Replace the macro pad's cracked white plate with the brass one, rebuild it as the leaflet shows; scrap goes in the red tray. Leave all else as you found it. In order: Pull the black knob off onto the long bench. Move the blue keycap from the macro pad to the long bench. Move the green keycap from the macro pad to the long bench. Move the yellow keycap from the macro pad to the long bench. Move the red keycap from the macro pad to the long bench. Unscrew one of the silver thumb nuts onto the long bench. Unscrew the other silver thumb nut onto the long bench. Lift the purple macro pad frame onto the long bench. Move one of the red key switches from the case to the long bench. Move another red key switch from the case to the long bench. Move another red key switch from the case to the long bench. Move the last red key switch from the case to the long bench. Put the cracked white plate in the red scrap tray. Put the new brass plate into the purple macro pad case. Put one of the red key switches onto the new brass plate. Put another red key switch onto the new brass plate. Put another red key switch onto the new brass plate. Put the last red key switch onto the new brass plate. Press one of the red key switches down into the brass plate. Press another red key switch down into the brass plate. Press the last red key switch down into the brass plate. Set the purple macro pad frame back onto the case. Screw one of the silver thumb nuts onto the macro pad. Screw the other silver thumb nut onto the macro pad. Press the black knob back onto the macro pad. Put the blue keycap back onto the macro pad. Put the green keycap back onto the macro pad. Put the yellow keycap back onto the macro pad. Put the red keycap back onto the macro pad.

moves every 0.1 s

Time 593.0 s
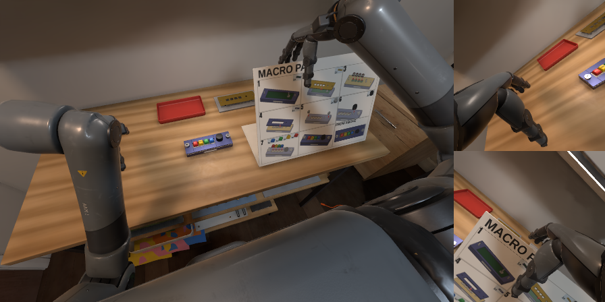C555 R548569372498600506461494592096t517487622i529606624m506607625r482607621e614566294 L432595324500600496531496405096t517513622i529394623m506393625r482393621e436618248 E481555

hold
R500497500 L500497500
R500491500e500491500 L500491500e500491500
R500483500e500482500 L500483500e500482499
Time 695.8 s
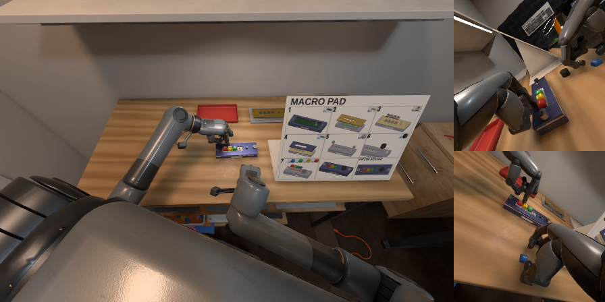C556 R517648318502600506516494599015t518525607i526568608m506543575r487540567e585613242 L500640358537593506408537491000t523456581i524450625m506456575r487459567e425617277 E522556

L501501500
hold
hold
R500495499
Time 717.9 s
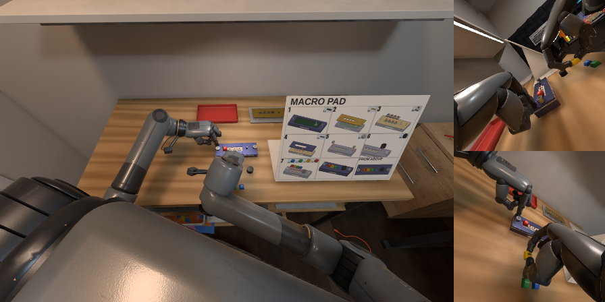C556 R503639327502600507523493597001t517533607i525556608m506545564r486543556e569614255 L490640357549587507414550492000t523456581i523453624m506456575r487459567e423617272 E522556

R497500477t501505498i500495498
R498502478
R498509482e506503491
R499517487
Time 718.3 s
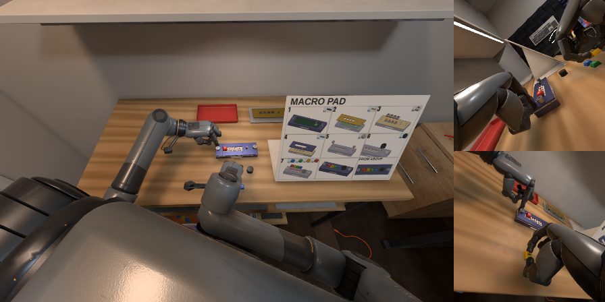C556 R502642317502600507522493597000t516534607i525556608m506545564r486543556e571615250 L490640357549587508414550492000t523456581i523453624m506456575r487459567e423617272 E522556

R500518493 Li500502499
R500516498
R500512500
R500508500 Li500501500
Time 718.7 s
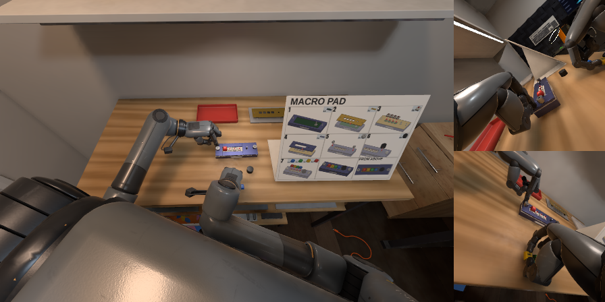C556 R502648316503600506522493597000t516534607i525556608m506545564r486543556e572616248 L490640357549587507414550492000t523456581i523454623m506456575r487459567e423617272 E522556

R501504500
Li500499500
Li500501500
hold
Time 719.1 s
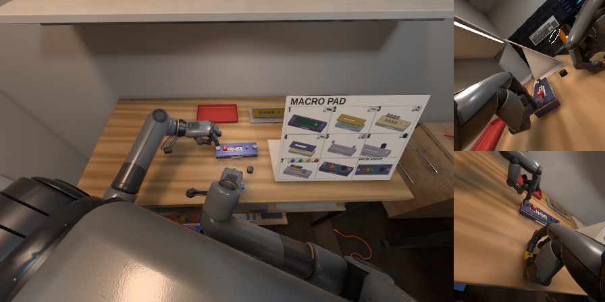C556 R502649316503600506522493597000t516534607i525556608m506545564r486543556e572616247 L490640357549587507414550492000t523456581i524453624m506456575r487459567e423617272 E522556

Li500501500
R500501500 Li500502499
hold
R500502500
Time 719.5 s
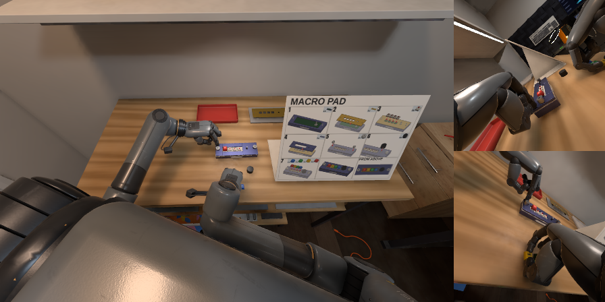C556 R502649316503600506522493597000t516534607i525556608m506545564r486543556e572616247 L490640357549587507414550492000t523456581i524453624m506456575r487459567e423617272 E522556

Li500501500
R500502501 Li500500501
Li500501500
Li500502499
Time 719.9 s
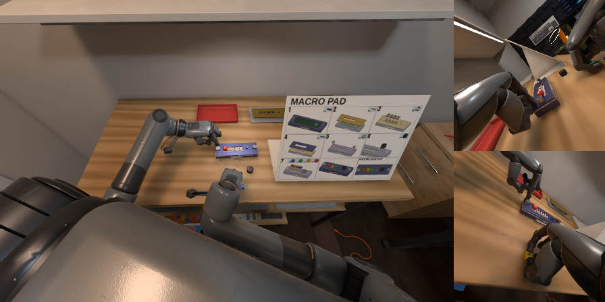C556 R502650316503600506523493597000t516534607i525556608m506545564r486543556e572616247 L490640357549587507414550492000t523456581i524452624m506456575r487459567e423617272 E522556

Li500503499
hold
R500500500 Li500504498
Rt502504499i500497499 Li500503499
Rt501501500i500499500
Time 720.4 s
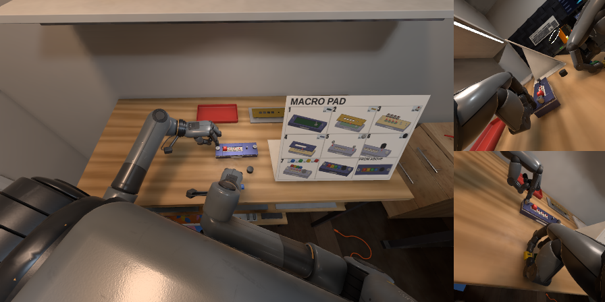C556 R502649316503600506522493597000t516534607i525556608m506545564r486543556e572616247 L490640357549587507414550492000t523456581i524452624m506456575r487459567e423617272 E522556

Rt500499500i500501500
Rt500499500 Li500503499
Rt500498499i500502499
Rt500497500i500502500 Li500504499
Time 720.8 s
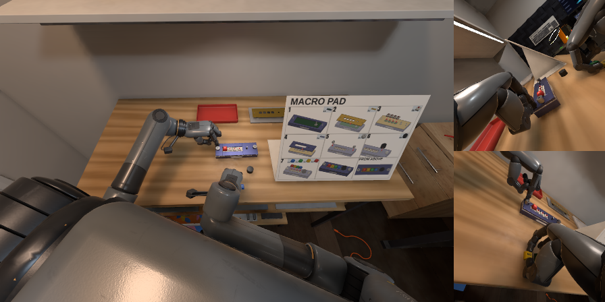C556 R502649316503600506522493597003t517532607i525557609m506545564r486543556e572616247 L490640357549587507414550492000t523456581i524453624m506456575r487459567e423617272 E522556

Rt500494500i501508500m500500502r500499502
Rt500492500i501510500m500499505r500499505
Rt501496500i501508500m500498507r500499505
Rm500499507r500499505 Li500504498
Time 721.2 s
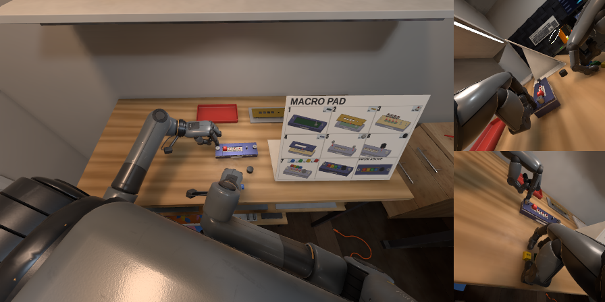C556 R502649316503600506522493597014t517525607i526566608m506544568r487541560e572616247 L490640357549587507414550492000t523456581i523453624m506456575r487459567e423617272 E522556

Rm500500506r500499505
Rr500499505
Li500502499
Rm500500501 Li500501500
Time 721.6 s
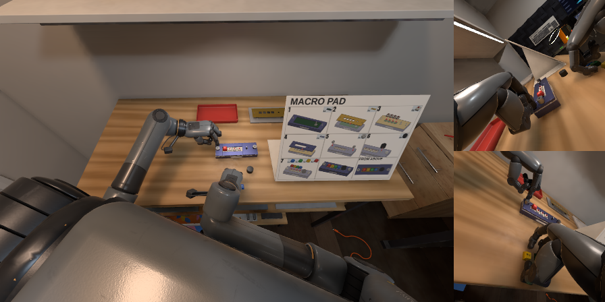C556 R502649316503600506522493597013t517526607i526567609m506544574r487540566e572616247 L490640357550587507414550492000t523456581i524453624m506456575r487459567e423617272 E522556

Rm500500501
R500499500 Li500502499
R501495500 Li500505498
R501490500t500499500
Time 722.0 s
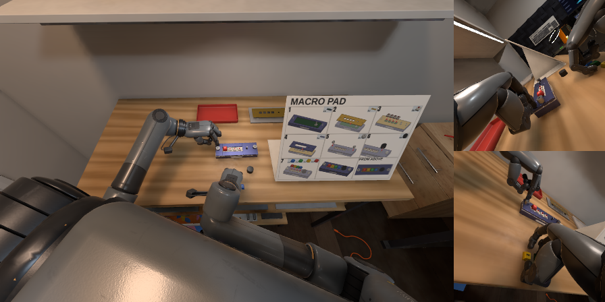C556 R502649316503600506522493597013t517526607i526567609m506544575r487540566e572616247 L490640357550587507414550492000t523456581i524452624m506456575r487459567e423617272 E522556

R501483502 Li499506498
R500478504 Li499506497
R499481511e497496512
R499488517e496495515 Li500505498
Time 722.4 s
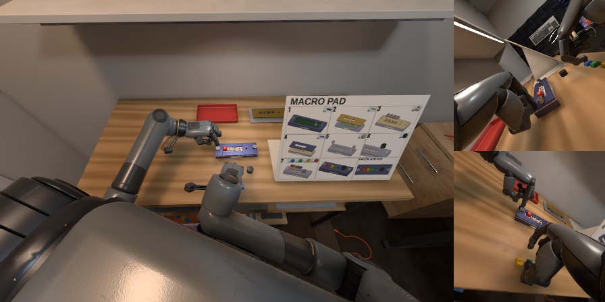C556 R502641318502600506522493597014t517525607i526567609m506544575r487540566e571615250 L490640357550587508414550492000t523456581i523454623m506456575r487459567e423617272 E522556

R500494522 Li500503499
R499498524
R499499525 Li500504498
R499500525 L500503500
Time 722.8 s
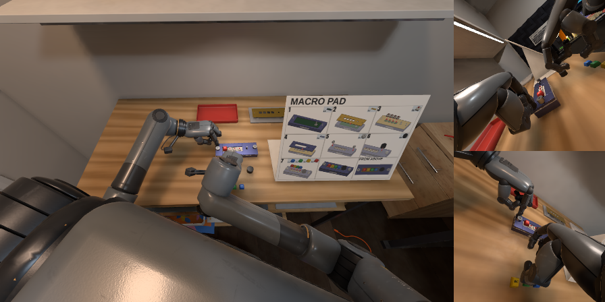C556 R502639328503600506523494597014t517525607i526567609m506544575r487540566e568613256 L490640357550587507414550492000t523456581i523453624m506456575r487459567e423617272 E522556

R500499525 Li500505497
R499499525 Li500503498
R499499526
R499500525e496492515 Li500506497
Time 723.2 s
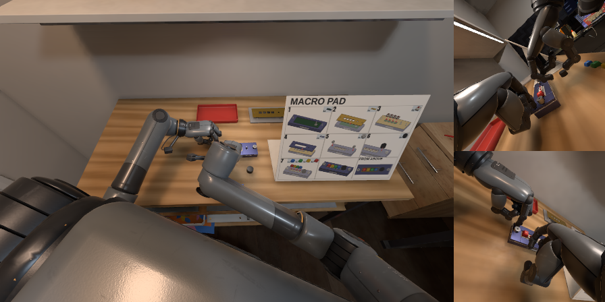C556 R502639339503600506522494597014t517525607i526567609m506544575r487540566e565611262 L490640357550587507414550492000t523456581i523453623m506456575r487459567e423617272 E522556

R499499525 Li500502499
R499499526 Li499509497
R498499525 Li500504498
R499500523 Li499510495
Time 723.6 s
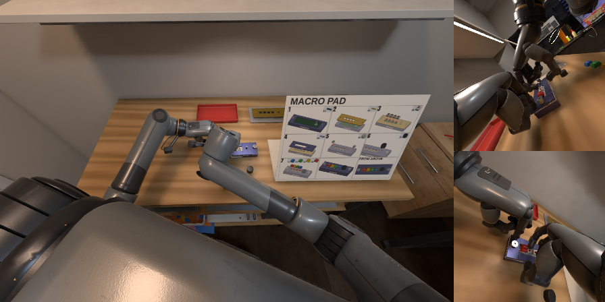C556 R501638348503600506522494597014t517525607i526567609m506544575r487540566e562607268 L490640357550587507414550492000t523456581i523454623m506456575r487459567e423617272 E522556

R499505516 Li499510495
R500510509 Li499509495
R501510504 Li499509495
R501508501
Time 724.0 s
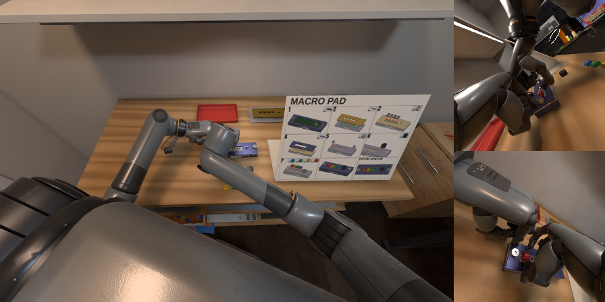C556 R501641354503600506522494597014t517525607i526567609m506544575r487540566e560606270 L490640357549587507414550492000t523458581i523456623m506456575r487459567e423617272 E522556

hold
R500502500
hold
Li499508496
hold
Li499507496
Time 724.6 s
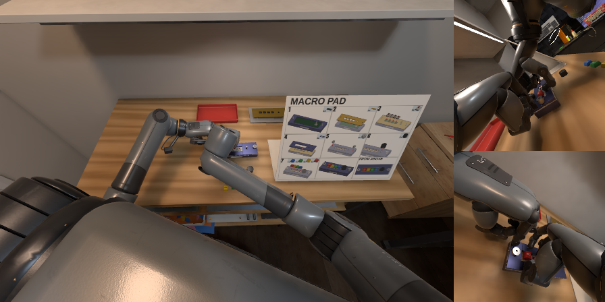C556 R501643354503600506522493597014t517525607i526567609m506544575r487540566e560606269 L490640357549587507414550492000t523458581i523456623m506456575r487459567e423617272 E522556

R500501500
Li499507497
R500502501 Li500505498
R500502501
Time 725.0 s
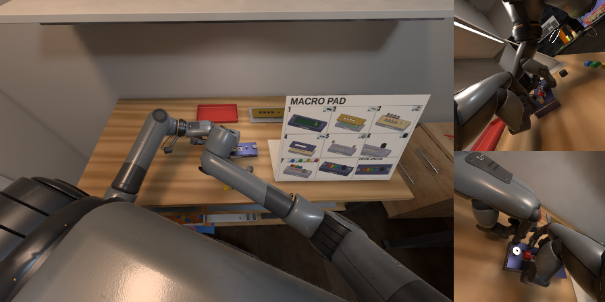C556 R501643354503600506522493597014t517525607i526567609m506544575r487540566e561606269 L490640357549587507414550492000t523456581i523458622m506456575r487459567e423617272 E522556

Li500504498
Li500499500
Li500497501
Li500498501
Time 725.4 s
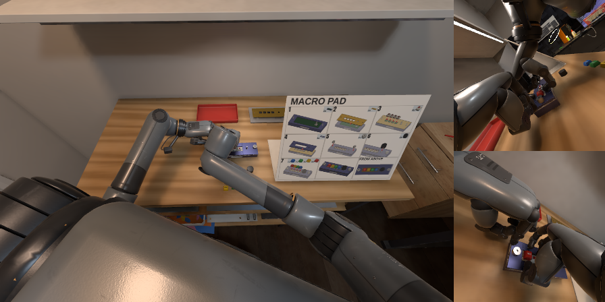C556 R501643354503600506522493597014t517525607i526567609m506544575r487540566e561606269 L490640357549587507414550492000t523457581i523459621m506456575r487459567e423617272 E522556

Li500497501
Li500497501
R501501500 Li500497501
Li500495502
R500502500
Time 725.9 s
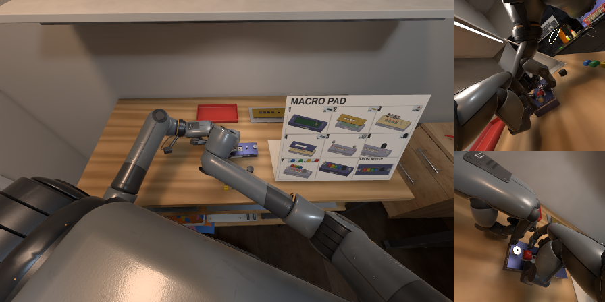C556 R502643354503600506522493597014t517525607i526567609m506544575r487540566e561606269 L490640357549587507414550492000t523456581i523459621m506456575r487459567e423617272 E522556

Li500494502
hold
Ri500501501 Li501494503
Li501492503
Rt500499501
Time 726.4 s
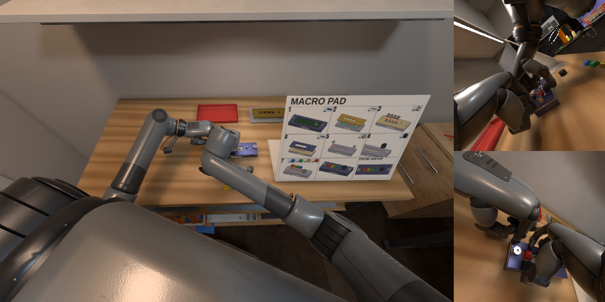C556 R502643354503600506522493597014t517525607i526568609m506544575r487540566e561606269 L490640357549587507414550492000t523456581i523457622m506456575r487459567e423617272 E522556

Rt500502501i500498501 Li501491503
Rt500505500i500495500 Li501491503
L503502500500500500500
Ri500495500 Li501490504
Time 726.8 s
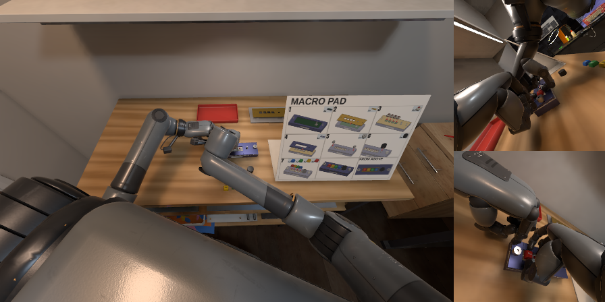C556 R502643354503600506522493597009t517528607i525564609m506544575r487540566e561606269 L490640357549587507414550492000t523456581i523456622m506456575r487459567e423617272 E522556

Ri500495500 L503502500i501489504
Rt500501500
Rt500502500i500495500 Li501490503
R501502500t500503500i500501500 Li501489503
Rt500498500i500500501 Li501488503
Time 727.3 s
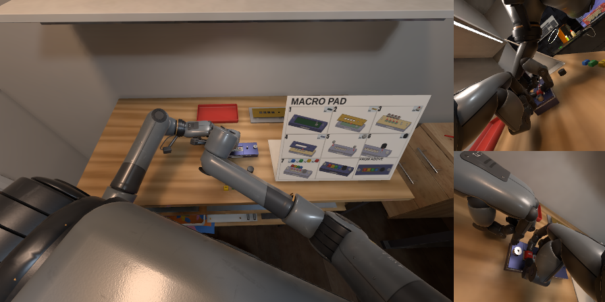C556 R502643354503600506522493597004t517531607i525560609m506544575r487540566e561606269 L490640357549587507413549492000t523457581i523455623m506456575r487459567e423617272 E522556

Rt500500499i500498499m500500499r500500499
R501501500t500501499i499496498m500500497r500500497
hold
Rt501503500i500496499m500500497r500500497
Rt500502500m500500497r500500497 Li501487504
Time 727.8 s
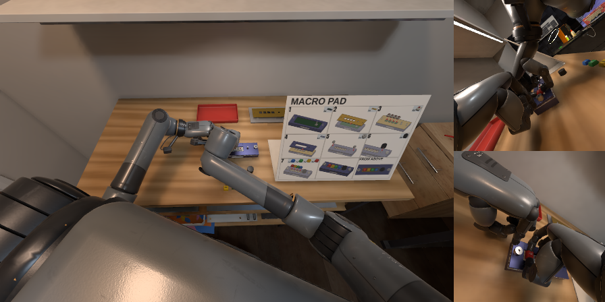C556 R502644354503600506523493597003t517531606i525558607m506544572r487540564e561606269 L490640357549587507413549492000t523456581i523454623m506456575r487459567e423617272 E522556

Rt500500501i500499500m500500497
Rt500501500i500498500m500500497r500501498
R501500500t501502499i500497499m500500497r500501498
Rt501503499m500500497r500501498
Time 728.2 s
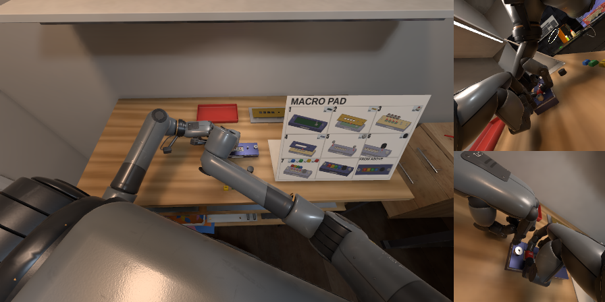C556 R502643354503600506523493597002t517532607i525557608m506544568r487541561e561606269 L490640357549587507413549492000t523456581i524453624m506456575r487459567e423617272 E522556

R500499500t500502499m500500497r500501497 Li501489503
R499497500i500497498
R499496500t501503499i500496498m500501498r500501498
R499495500m500501498r500501498
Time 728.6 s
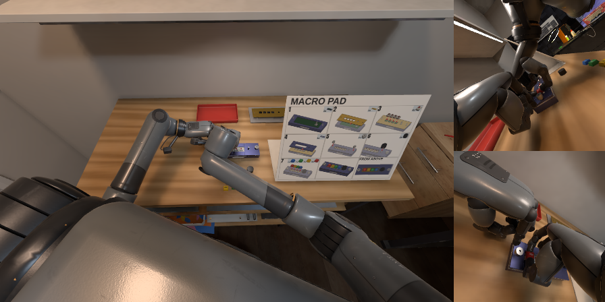C556 R502643354503600506523494597002t517532607i525557608m506544565r487542558e561606269 L490641357549587507413549492000t523456581i524450625m506456575r487459567e423617272 E522556

Rt501505499i499495498 Li501492502
R499497500
Li501494502
Rt501504499i500496499
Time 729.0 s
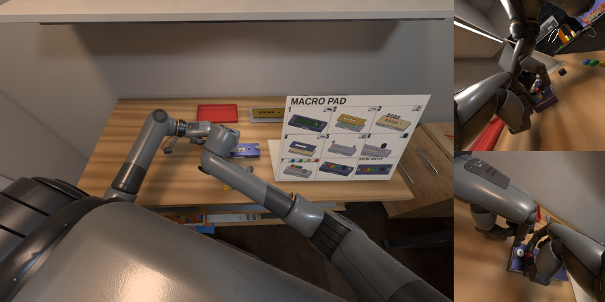C556 R501642354503600506522493597000t517534607i525555608m506545564r486543556e561606269 L490641357549587507413549492000t523456581i524450625m506456575r487459567e423617272 E522556

Li500495501
Rt501505498i499495498 Li501494502
Li500499500
Li500498501
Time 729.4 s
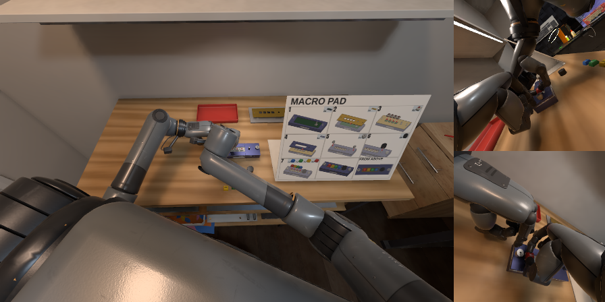C556 R501642354503600506522493597000t517534607i525555608m506545564r486543556e561606269 L490641357549587507413550492000t523456581i524449625m506456575r487459567e423617272 E522556

R501499500
R501495499 L501499499i500498501
R501491497 L501496499i500499500
R500490490 L500493500i500497501
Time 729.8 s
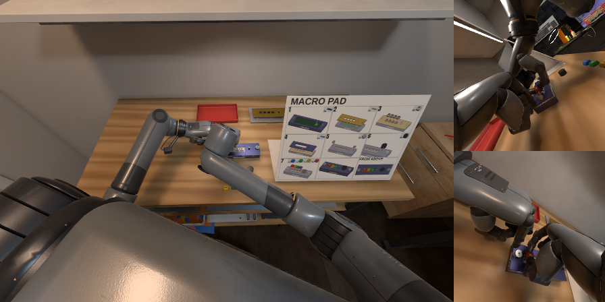C556 R501641354502600506522493597000t516534607i525555608m506545564r486543556e561606269 L490640357549587507413550492000t523456581i524450625m506456575r487459567e423617271 E522556

R499492483 L499492500i500497501
R497496478 L497491500i500499500
R496499476 L496493499i500505499
R496501476 L494495499i500505498
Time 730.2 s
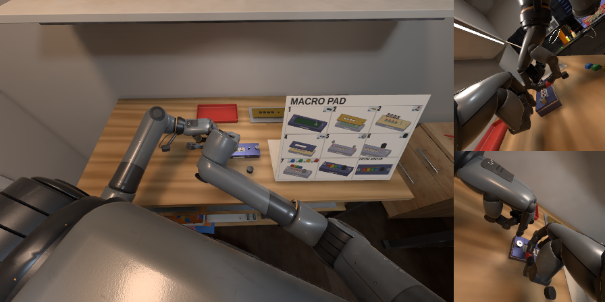C556 R500638345502600507522493597000t516534607i525555608m506545564r486543556e562609265 L489637357549587507414550492000t523456581i524449625m506456575r487459567e422616272 E522556

R495501476 L493496499i500504499
R495501476e504505491 L493498499i500503499
R496501476 L492499499i500501500
R496501475 L492499499i500501500
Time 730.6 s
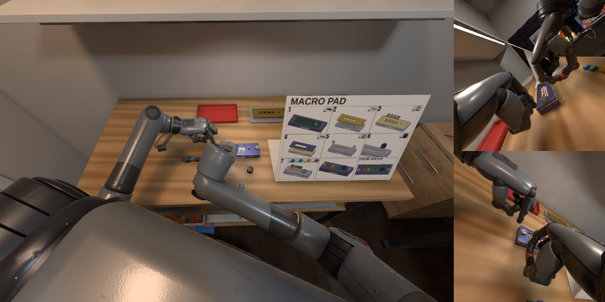C556 R499638336502600507522493597000t516534607i525555608m506545564r486543556e564612260 L487636357549587507414550492000t523456581i523453624m506456575r487459567e420616271 E522556

R496501475 L492499500
R495501475 L492499499
R495501475 L492498499
R495501475 L491498500
